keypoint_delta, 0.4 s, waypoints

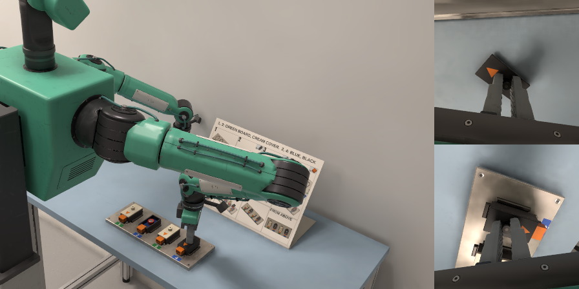R 5 1070 1298, 0 100 0, -13 0 -99, 11. L -54 1106 1809, 0 100 0, 65 0 -76, 11. Base. Camera 1126, 4 49 87, 100 -8 0

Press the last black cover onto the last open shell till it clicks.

R500504500502500515498500486 L500502500492501508507501491 B500500500
